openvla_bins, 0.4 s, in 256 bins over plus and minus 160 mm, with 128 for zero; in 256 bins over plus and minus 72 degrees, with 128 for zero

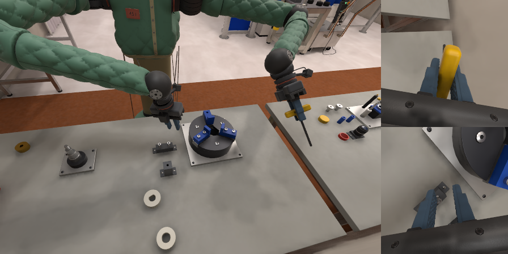R -68 -3 697, 16 60 79, 95 12 -29, 26. L 385 -35 609, 38 92 3, -16 10 -98, 17. Camera 648, 6 -65 -76

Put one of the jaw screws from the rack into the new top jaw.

91 155 125 122 90 108 60 128 128 128 128 128 128 0
